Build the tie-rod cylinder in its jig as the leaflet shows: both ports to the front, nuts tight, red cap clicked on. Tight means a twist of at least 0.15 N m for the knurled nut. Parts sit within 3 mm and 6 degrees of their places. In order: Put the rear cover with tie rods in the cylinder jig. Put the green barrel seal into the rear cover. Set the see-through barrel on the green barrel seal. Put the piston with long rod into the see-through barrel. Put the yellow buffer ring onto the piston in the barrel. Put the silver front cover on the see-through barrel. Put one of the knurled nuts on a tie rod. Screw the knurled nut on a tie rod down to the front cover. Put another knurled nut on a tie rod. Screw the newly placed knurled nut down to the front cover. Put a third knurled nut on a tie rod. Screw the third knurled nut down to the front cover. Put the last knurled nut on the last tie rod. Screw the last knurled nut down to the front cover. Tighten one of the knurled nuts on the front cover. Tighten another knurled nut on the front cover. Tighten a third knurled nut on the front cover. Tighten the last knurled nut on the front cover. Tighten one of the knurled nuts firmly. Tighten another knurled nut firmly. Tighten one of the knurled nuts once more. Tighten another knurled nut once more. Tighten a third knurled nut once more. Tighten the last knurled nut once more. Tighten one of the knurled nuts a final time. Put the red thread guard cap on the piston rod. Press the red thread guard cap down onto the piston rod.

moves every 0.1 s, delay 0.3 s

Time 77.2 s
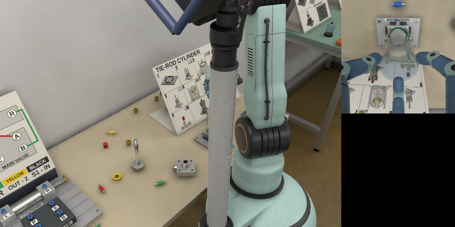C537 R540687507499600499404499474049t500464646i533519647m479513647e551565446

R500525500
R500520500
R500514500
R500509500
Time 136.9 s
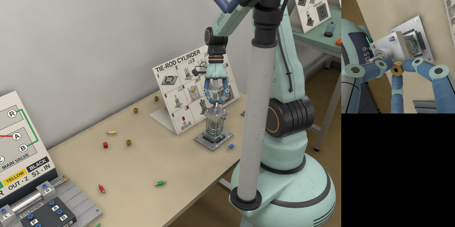C537 R541693514500588452539544581016t500483647i513508645m485507646e563575488

R501500499500549474500t500506497i498499500m505496498
R501500499500549474500
R500501499500549473500i497501500m505493497
R500501499500548473500
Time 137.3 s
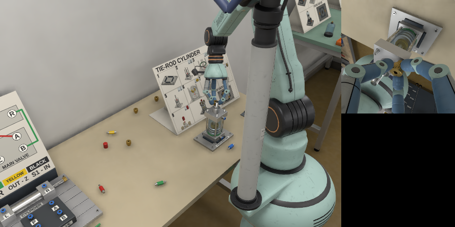C537 R541693515500588453597511521016t500484646i513506645m485510646e563575488

R500501499500548474500i495501499
R500501499500548474500
R499501499500545475500t500502500i496500499m503494498
R499499500501528484500t500501500i499499499m501498499
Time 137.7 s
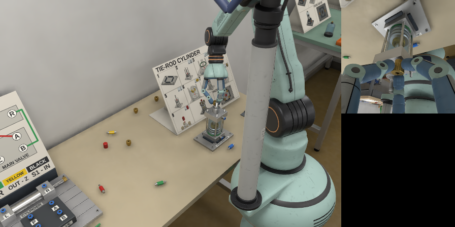C537 R541693515501588452588477459016t500486645i514507646m485511647e563575488

R500498500501508496500t500499500i501500499m499501500
R500499500500482510500t500496500i502501499m497503500
R500500500499462520500
R500500500500453525500
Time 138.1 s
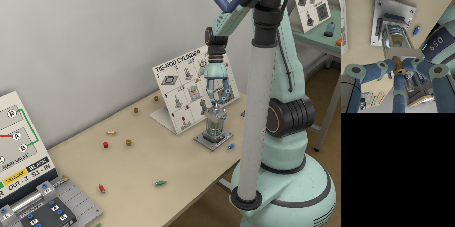C537 R541693515500588453547458423017t500486645i515507647m485510647e563575488

R500500500500451527500t500499500i502502500m499500500
R500500499500452526500
R500500500500452526500t500499500
R500500501500452526500t500498501i501501501m499499500
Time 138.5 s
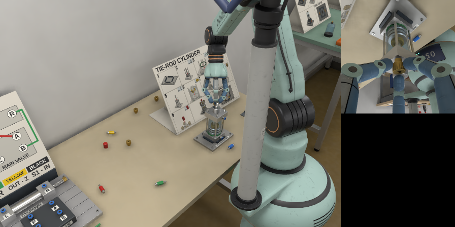C537 R541692515501588452590479463022t500482645i516508646m482512647e563575488

R500501501499452526500t500498501
R500500500499452526500t500498501
R500500500500452526500
R500500500500451527500
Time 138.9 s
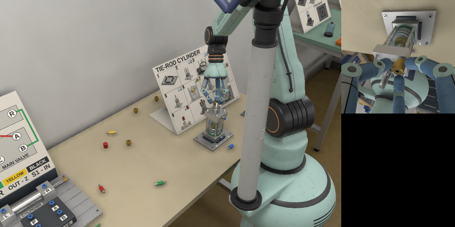C537 R541692515501588452588522542026t500480646i518510646m482511647e563575488

R500500500499451527500
R500500500499452526500
R500500500500452526500
R500500500500451527500
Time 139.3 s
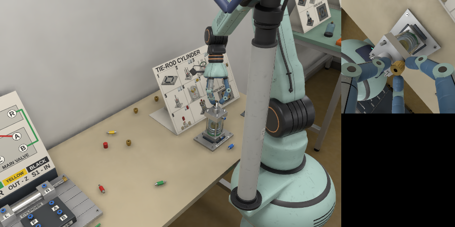C537 R541692515500588452535545583026t500479646i519510647m481511647e563575488

R500500500500451527500
R500500500500451526500
R500500500500452525500
R500500500499452526500
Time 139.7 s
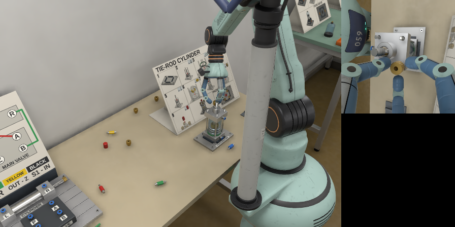C537 R541692515500588452454542578026t500479646i519510647m481511647e563575488

R500500500499452526500
R500500500500452526500
R500500499500451526500
R500500499500452526500
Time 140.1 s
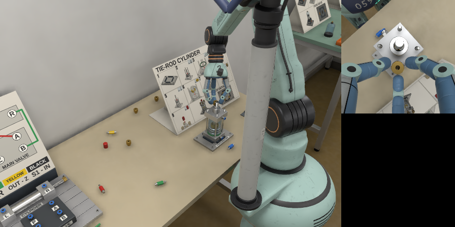C537 R541692515500588452404513524026t500479646i519510647m481511647e563575488

R500500500500452526500
R501500500500451527500i501500500
R501501500500451527500
R500500500500451526500
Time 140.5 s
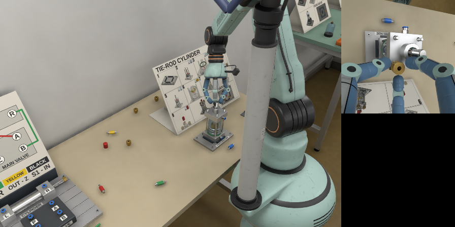C537 R541692515500588452415475454026t500479646i517511646m481511647e563575488

R499500500500455524500t500504500i496498500m504497500
R500502499500471515500
R500503498500490506500t500505500i496497500m505497500
R500502499t500501500i498499499m502499499
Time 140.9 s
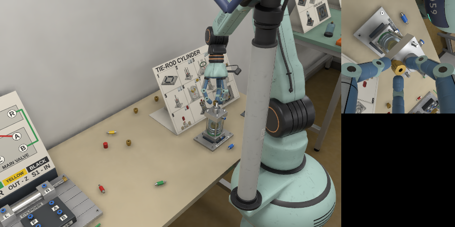C537 R541692515501588452480453414026t500479646i519511647m481511647e563575488

R500501500500500500500t500502499i496498498m504498498
hold
Rt500504499i495497498m505497498
R500500499500503498500
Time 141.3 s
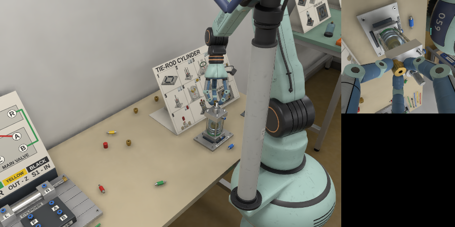C537 R541693515500588452500452412019t500483647i515509647m485509647e563575488

R500500499500520489500
R500500500500539479500
R500500500500547475500
R500500499500548474500t500504498i493498497
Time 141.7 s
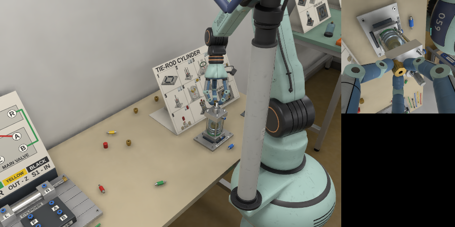C537 R541693514501588453493453412017t500483647i515509646m486508646e562575488

R500500500500549473500i491498496m503496498
R499500500500548474500t500505498
R499501500500548474500t500503498i492501497
R500501500500548474500t500503498i490503497m502494498
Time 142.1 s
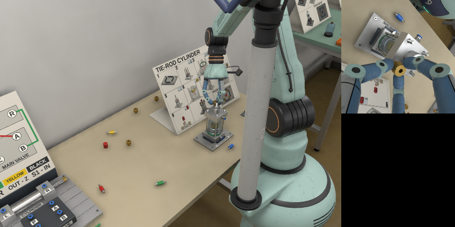C537 R541693514500588452424469443017t500484646i516507647m487509646e563575488

R500501500500548474500t500504498
R500501500500548474500m502495499
R500501500500548473500t500505498i492499497
R500501499500548473500i496496498m501496500
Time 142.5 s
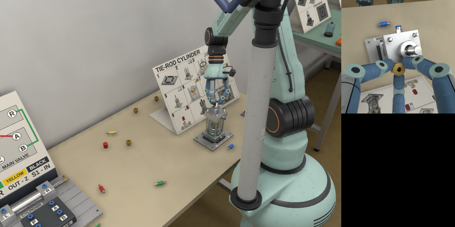C537 R541693514500588452401506510016t500484646i516507646m487508645e563575488

R500500499501549473500
R500500499501548474500i498496498
R500500499500548474500
R500500500500548474500
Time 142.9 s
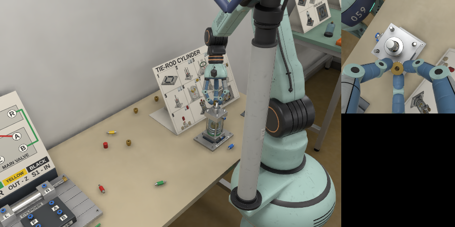C537 R541693515501588452441539571016t500482647i512510646m487508645e562575488

R499501500500549474500i494496498m504500498
R499502500500550473500
R500502500500548474500i496498499m506498497
R500501500501548474500
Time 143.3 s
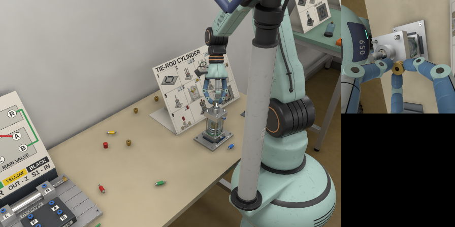C537 R541693514501588452519547586016t500483646i514509645m487506646e563575488

R500501500501549473500i495500499m506495496
R500501500500549473500
R500501500500549473500m505494497
R500501500500548474500
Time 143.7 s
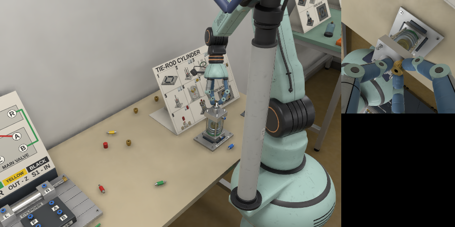C537 R541693514500588452585525546016t500483646i514507645m487508646e563575488

R500500500500548474500i495501499m506493496
R500500500500549473500
R500500500501549473500
R500501500501546475500t500503499i497500499m504494497
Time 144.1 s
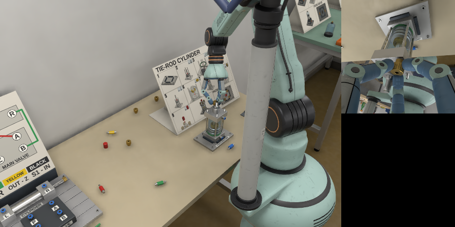C537 R541693514500588452596487476016t500484646i514508646m486509647e563575488

R500500500500528484500t500501500i500499500m502499499
R500499501500507496500t500498500i501499500m499501500
R500499501500481510500t500496500i503501500m497502500
R500500500500461521500t500496500i503501499
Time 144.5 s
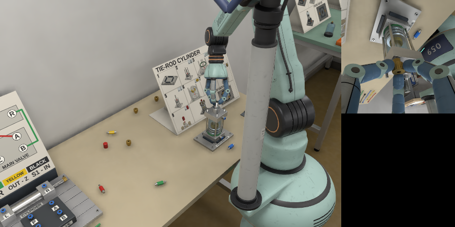C537 R541693515500588453550459424016t500485645i513510646m486509647e563575488

R500500500500453525500
R500500500499452526500i502501500m498501500
R501500500499451527500
R501500500500451527500
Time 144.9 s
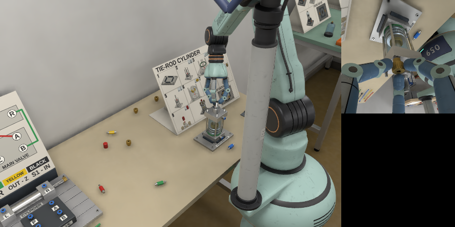C537 R541693515500588453580471447022t500481646i516510646m483510647e563575488

R500500500500451527500t500499501i501500501m499500500
R500500500500452526500
R500500500500452526500t500499501
R500500500500452526500t500499500i501500500
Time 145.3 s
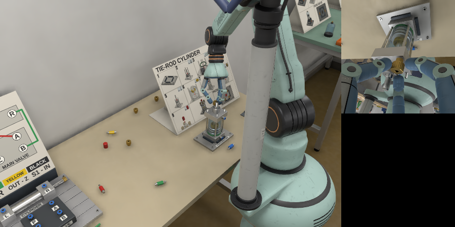C537 R541692515500588452598508516025t500480646i517511646m482512647e563575488

R500500500500452526500
R500500500499452526500
R500500500499452526500
R500501500500452526500
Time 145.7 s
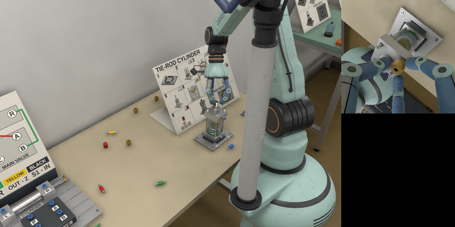C537 R541692515500588453554540574027t500479646i518511647m481511647e563575488

R500500500500451527500
R500500500500452526500
R500500500500451526500
R500500500499452526500
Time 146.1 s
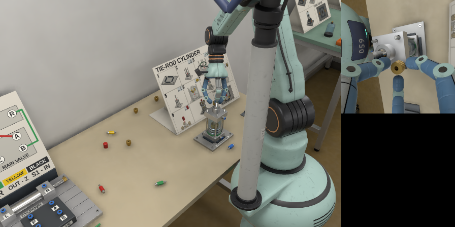C537 R541692515500588453474546585027t500479646i519511647m481511647e563575488

R500500500499451526500
R500500500500452526500
R500500500500452527500
R500500500500451527500
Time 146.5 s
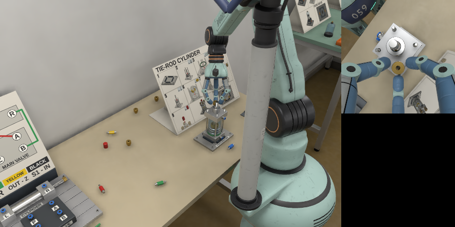C537 R541692515500588452411522540027t500479646i519511647m481511647e563575488

R500500500500451526500
R499500500500451526500
R500500500500451526500
R501501499500452526500i501499500
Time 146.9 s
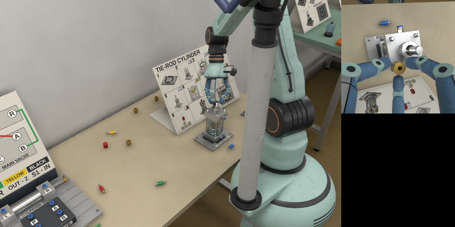C537 R541692515500588452410479462027t500479646i518512647m481511647e563575488

R500500499500452526500
R500500500500455524500t500504500i496498500m505497500
R500501500500472515500i496498500
R500503499500490506500t500504500i496498500
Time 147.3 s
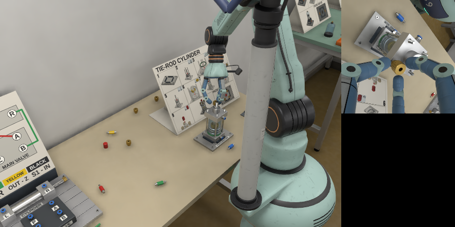C537 R541693515500588452462456419027t500479646i518511646m481511647e563575488

Rt500501500i499500500m502499499
R500501499t500502499i496498498m505497497
hold
Rt500503499i496497498m505497498
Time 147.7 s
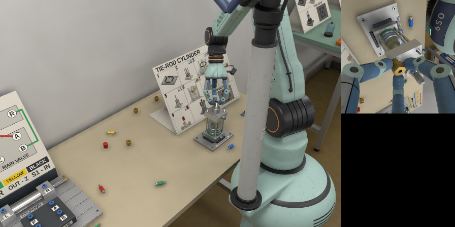C537 R541693515500588452500452412019t500483646i515509647m485509647e563575488

R500500500500503498500
R500500500500520489500
R500500500500539479500
R500500500500547475500
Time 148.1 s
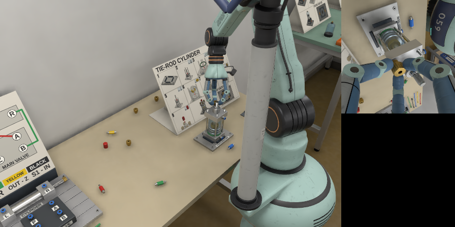C537 R541693514500588452498452412017t500483646i515508646m486509646e563575488

R500500500500548474500t500504498i494499497m504496498
R500500500500548474500i492499497
R500500500500549473500m504495498
R500501500500549473500i491501497
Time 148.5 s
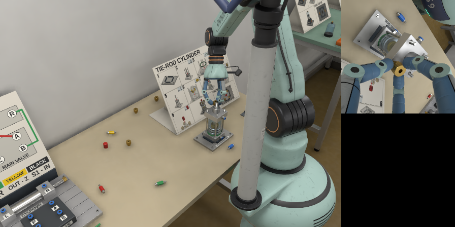C537 R541693514500588452432465435017t500483646i516507646m487509646e563575488

R500501500500549473500i491504497m503492497
R500501500500549473500i490503497
R500501500500549473500m502493498
R500501500500549473500m503495499
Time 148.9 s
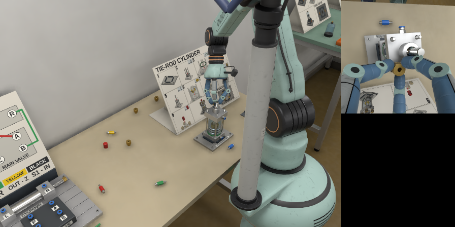C537 R541693514500588452400500500016t500484646i516506646m488510646e563575488

R501501499500549473500i493498497m502496499
R501501499500548474500t500505498i497496498
R500501499500548474500
R500501499500549473500t500506498i499496499m502496499
